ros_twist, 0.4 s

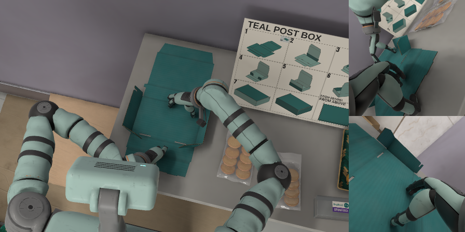R 602 -45 13, 0 -1 -100, 26 96 -1, 66, tips 12 2 106, 17 83 105, 3 79 104. L 411 -9 0, 5 -2 -100, -94 34 -5, 27, tips 14 -11 91, 13 -65 92, 5 -36 62. Base. Camera -71 -190 1413, 42 11 -90, 24 -97 0

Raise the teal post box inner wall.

right_twist: {linear: {x: 0.000, y: 0.000, z: 0.000}, angular: {x: 0.00, y: 0.00, z: 0.00}}
right_gripper: {position: 0.075}
right_thumb: {thumb_x: 0.000, thumb_y: 0.000, thumb_z: 0.000}
right_index: {index_x: 0.000, index_y: 0.000, index_z: 0.000}
right_middle: {middle_x: 0.000, middle_y: 0.000, middle_z: 0.000}
left_twist: {linear: {x: 0.009, y: -0.001, z: 0.053}, angular: {x: 0.00, y: 0.00, z: 0.00}}
left_gripper: {position: 0.025}
left_thumb: {thumb_x: 0.001, thumb_y: -0.003, thumb_z: -0.001}
left_index: {index_x: 0.000, index_y: 0.000, index_z: 0.000}
left_middle: {middle_x: 0.000, middle_y: 0.000, middle_z: 0.000}
cmd_vel: {linear: {x: 0.000, y: 0.000}, angular: {z: 0.000}}
